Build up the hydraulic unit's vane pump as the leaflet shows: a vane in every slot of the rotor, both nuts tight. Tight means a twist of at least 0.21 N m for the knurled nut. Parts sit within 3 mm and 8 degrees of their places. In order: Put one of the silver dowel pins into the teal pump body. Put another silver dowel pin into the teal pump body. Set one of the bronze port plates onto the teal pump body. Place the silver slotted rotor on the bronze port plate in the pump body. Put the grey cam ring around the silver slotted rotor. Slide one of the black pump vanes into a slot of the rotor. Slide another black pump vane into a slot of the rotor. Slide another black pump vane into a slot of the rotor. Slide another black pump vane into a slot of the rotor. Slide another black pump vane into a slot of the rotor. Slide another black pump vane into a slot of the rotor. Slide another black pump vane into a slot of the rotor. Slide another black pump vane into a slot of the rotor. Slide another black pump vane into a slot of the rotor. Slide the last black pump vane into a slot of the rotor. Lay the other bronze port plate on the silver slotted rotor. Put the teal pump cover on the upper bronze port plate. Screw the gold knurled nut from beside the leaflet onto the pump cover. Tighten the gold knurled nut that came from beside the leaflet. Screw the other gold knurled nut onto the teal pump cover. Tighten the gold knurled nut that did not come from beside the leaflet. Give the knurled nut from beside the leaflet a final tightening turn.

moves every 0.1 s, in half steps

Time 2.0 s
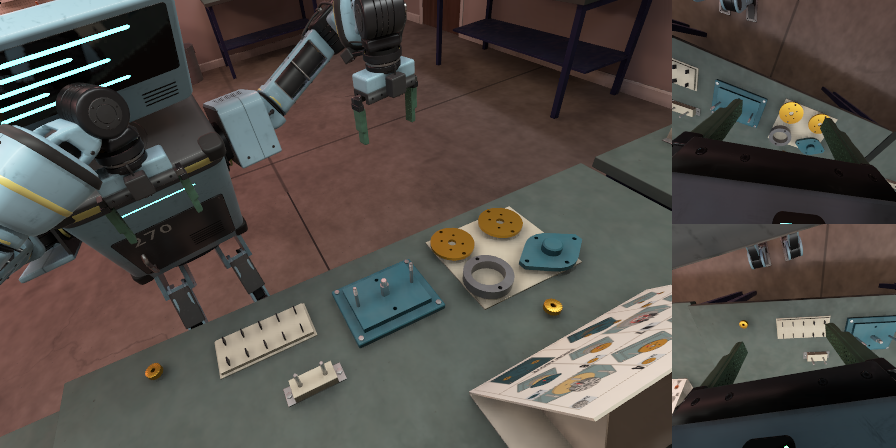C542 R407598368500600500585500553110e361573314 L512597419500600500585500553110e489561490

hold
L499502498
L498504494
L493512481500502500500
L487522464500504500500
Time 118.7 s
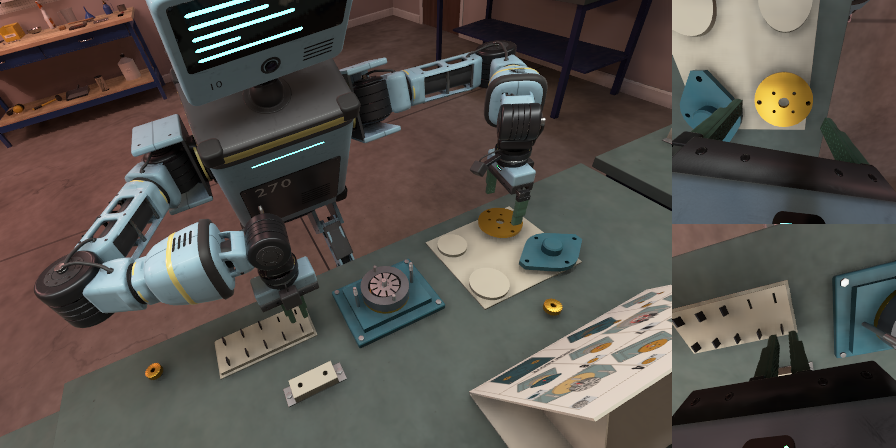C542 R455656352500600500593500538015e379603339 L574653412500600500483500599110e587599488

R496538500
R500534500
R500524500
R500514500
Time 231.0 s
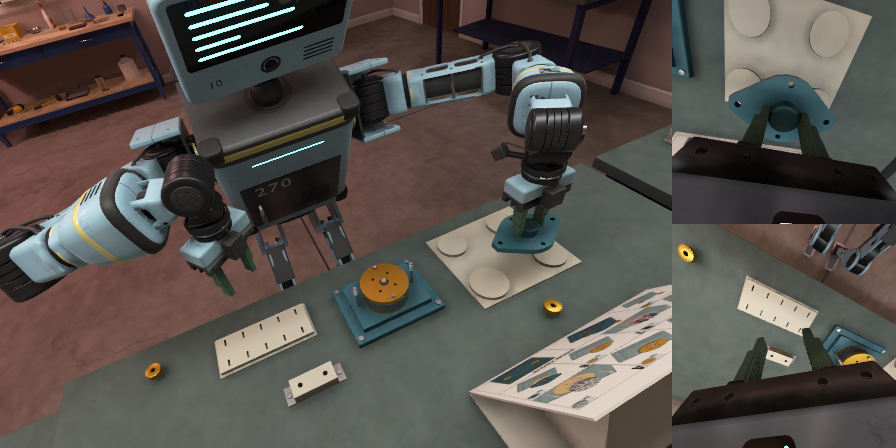C542 R435625353500600500549500587050e361589344 L574640380500600500593500538039e587590455

L409484480e489478464
L406492482
L404494483
L405496484
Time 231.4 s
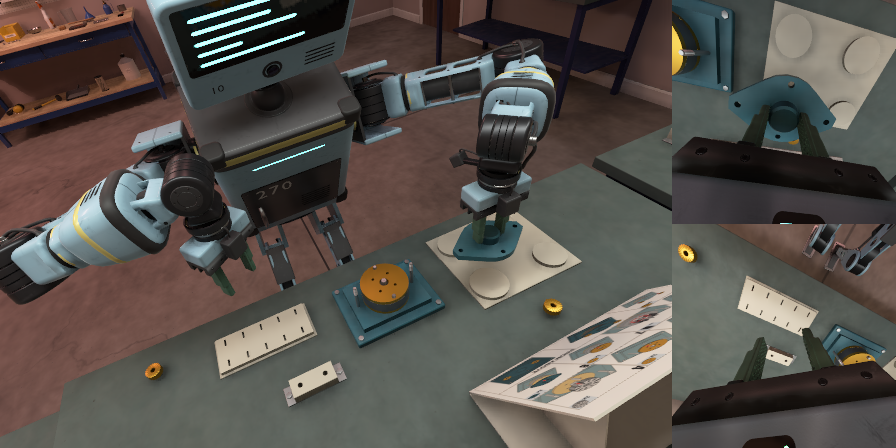C542 R435624353500600500549500587050e361590343 L554638376500600500593500538039e584586446

L402498483
L404498483e475480443
L401496481
L403494481
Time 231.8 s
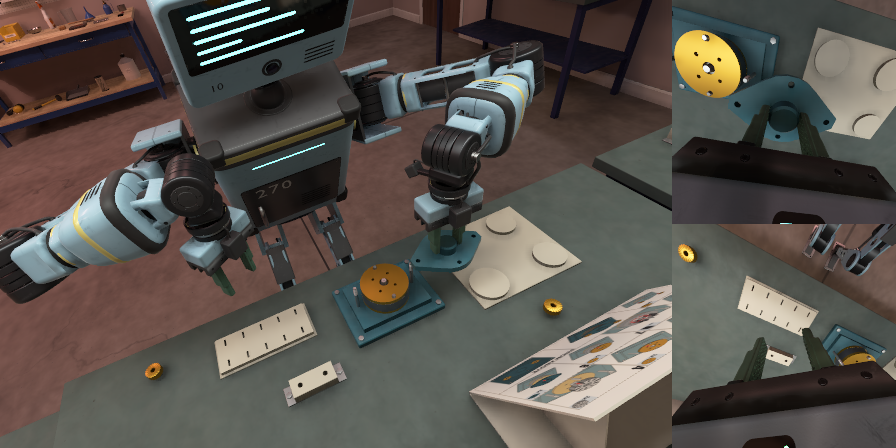C542 R435624353500600500549500587050e361589343 L530638372500600500593500538039e579582433

L404498483
L406496482e455484436
L410498482e454484440
L420498485e454488447
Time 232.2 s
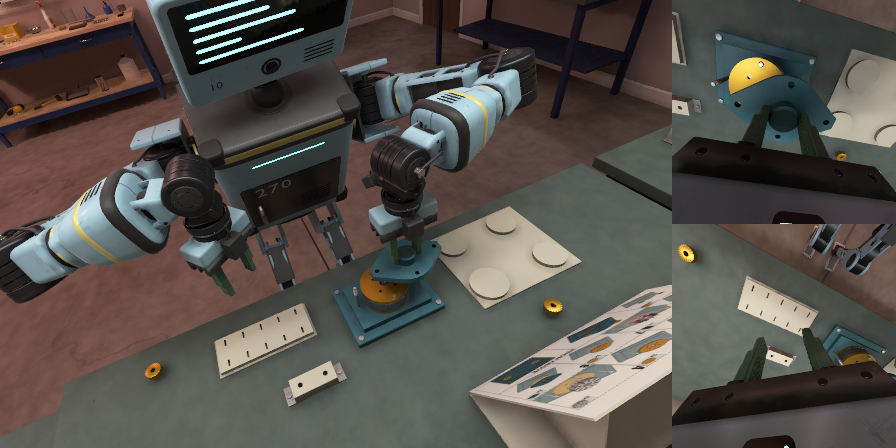C542 R435624353500600500549500587050e361589344 L510637368500600500593500538039e569580419

L436504488e463494458
L452508490e471500468
L469506492e480500480
L483510496e489504487
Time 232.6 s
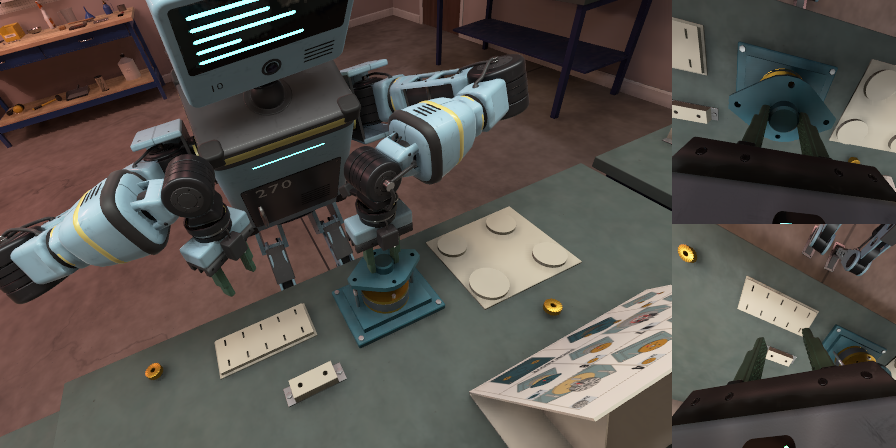C542 R435625353500600500549500587050e361589344 L500640366500600501593500538039e562579412

L492508496e495504493
L497508499e499502498
hold
L500500500
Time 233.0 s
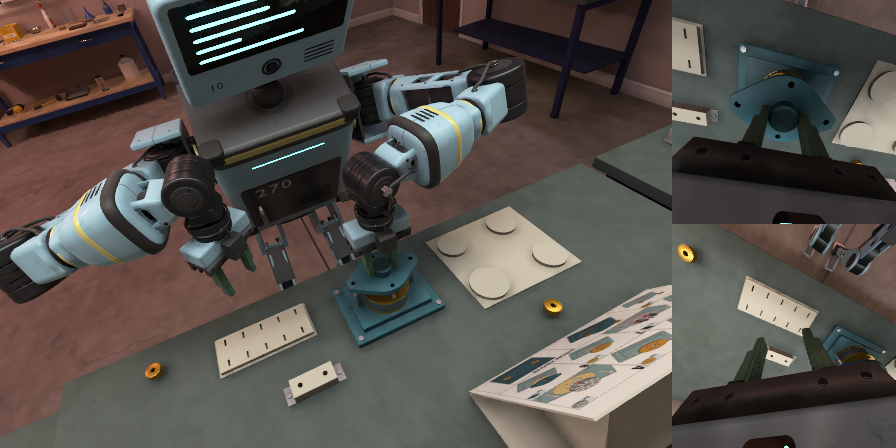C542 R435625353500600500549500587050e361589344 L500641366500600500593500538039e562580411

L500498500
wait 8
L500498500
L500500500
hold
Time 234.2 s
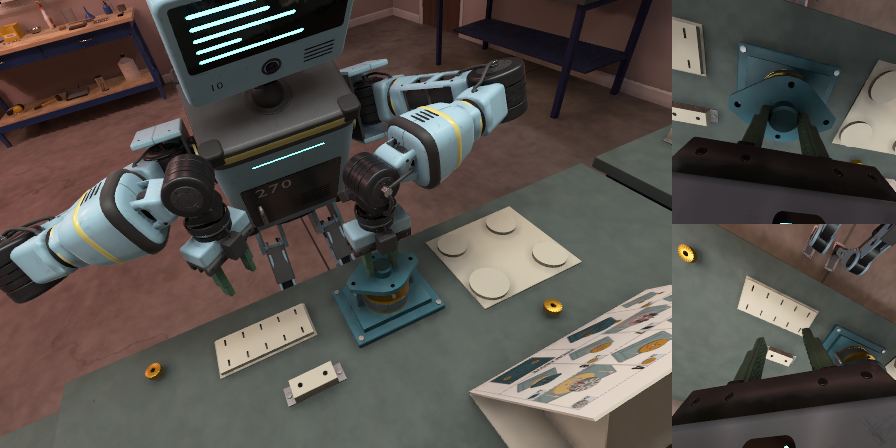C542 R435625353500600500549500587050e361589344 L500642366500600500593500538039e562580411

L500500500
L500502500
hold
L501502502
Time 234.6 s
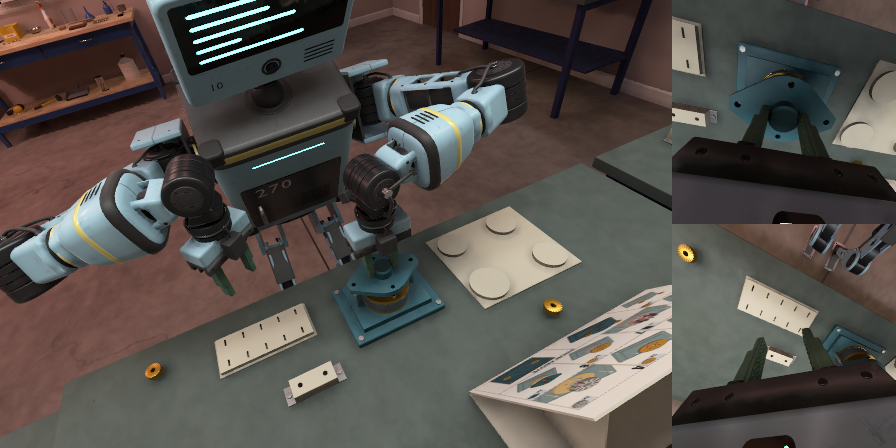C542 R435625353500600500549500587050e361589344 L500642365500600500593500538039e562581411

L501502502
L502502499
L500502500
hold
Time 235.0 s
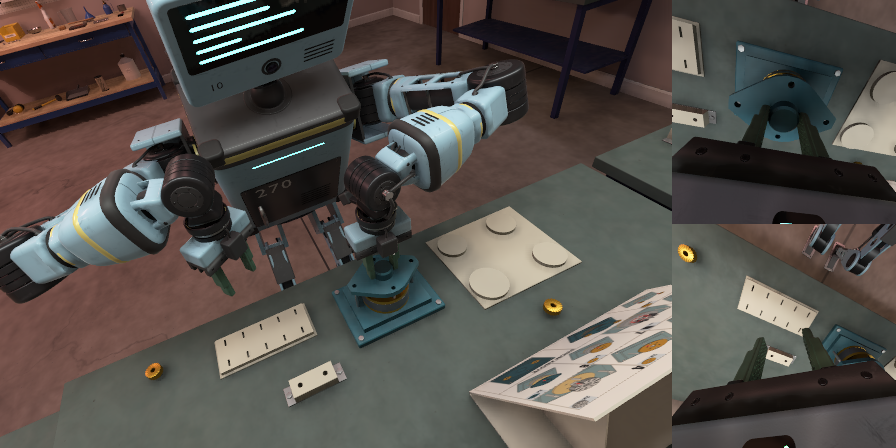C542 R435625353500600500549500587050e361589344 L500644366500600500593500538039e562581411

hold
L500498500
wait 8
L500498500
L500500500
L500502500
L500504500
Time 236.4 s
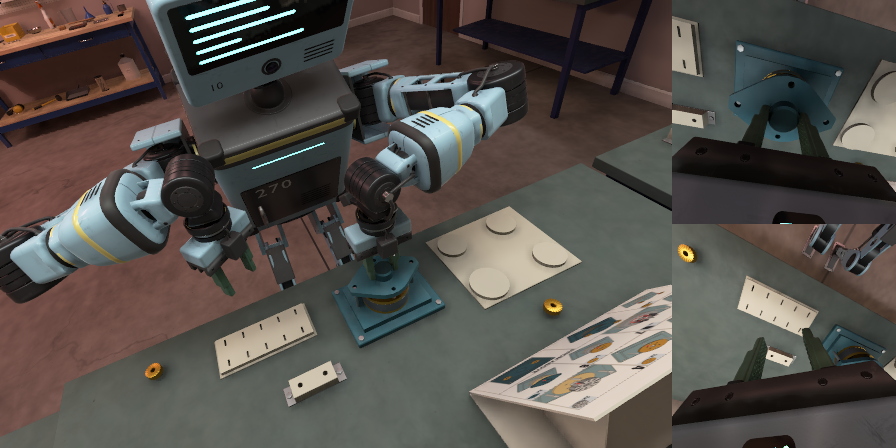C542 R435625353500600500549500587050e361589344 L500644366500600500593500538039e562582411

L498506501
L498506501
L500504500
L500504500
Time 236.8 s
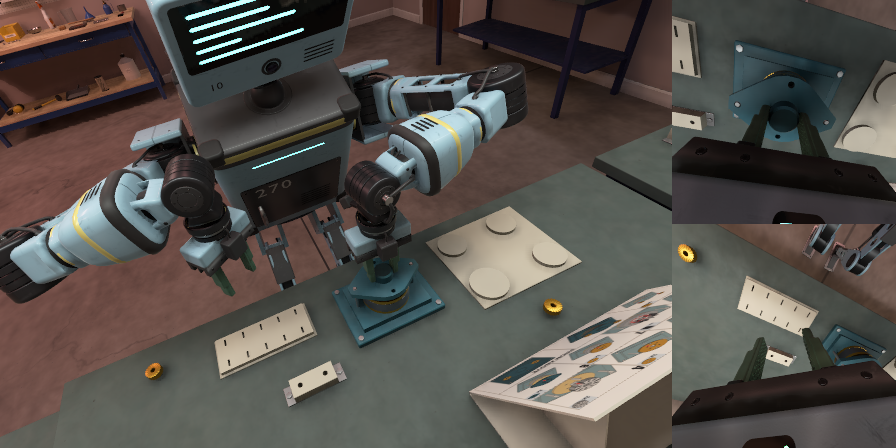C542 R435625353500600500549500587050e361589344 L500646366500600500593500538039e562583410

L500504500
L500502500
L500502500
L500502500
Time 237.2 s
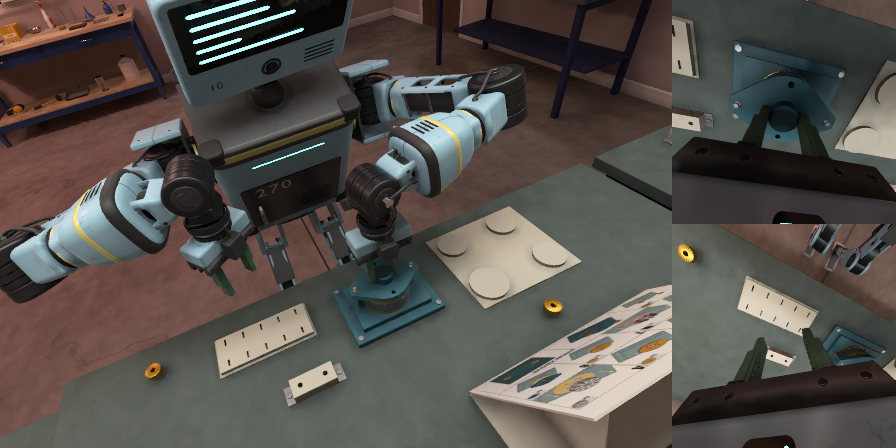C542 R435624353500600500549500587050e361589344 L500647366500600500593500538039e562583410

L500502500
L500502500
L500502500
L500502500
hold
L500502500
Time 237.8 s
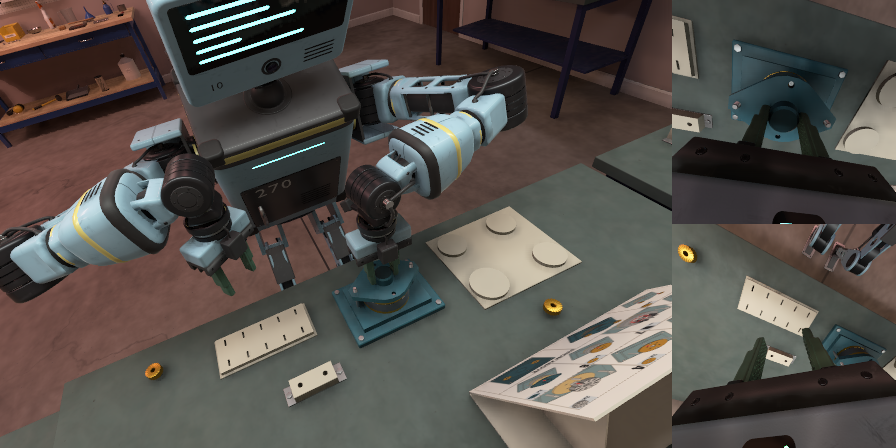C542 R435625353500600500549500587050e361589344 L500648366500600500593500538039e562584410

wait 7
L500504500500500500515
L500504500500500500511
L500500500
hold
